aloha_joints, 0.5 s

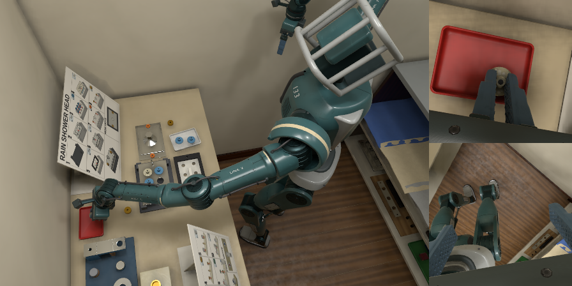R joints 13 143 12 138 146 -70 37, 249 -251 347, 0 0 -100, 0 -100 0, 110. L joints 69 50 -88 35 81 -45 29, 597 607 39, 38 27 -88, 61 -80 1, 12. Torso joints 461. Base. Camera 90 779 1195, 19 -48 -85, -89 -46 6
[1.206, 0.875, -1.536, 0.618, 1.408, -0.792, 0.507, 0.11, 0.231, 2.488, 0.211, 2.408, 2.541, -1.223, 0.642, 1.00, 0.461, 0.000, 0.000, 0.000]

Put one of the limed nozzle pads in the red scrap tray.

[1.183, 0.847, -1.524, 0.569, 1.421, -0.772, 0.481, 0.07, 0.229, 2.489, 0.213, 2.407, 2.542, -1.223, 0.642, 1.00, 0.461, 0.000, 0.000, 0.000]
